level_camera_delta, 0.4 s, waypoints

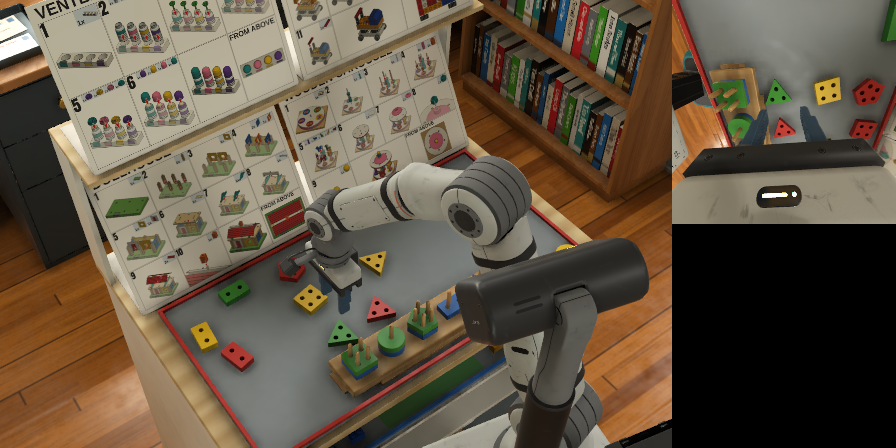R -45 1338 1039, 0 100 0, -58 0 81, 46. Base. Camera 2299, -2 74 68, 100 3 0

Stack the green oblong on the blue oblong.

R366502564501497501500 B500500500
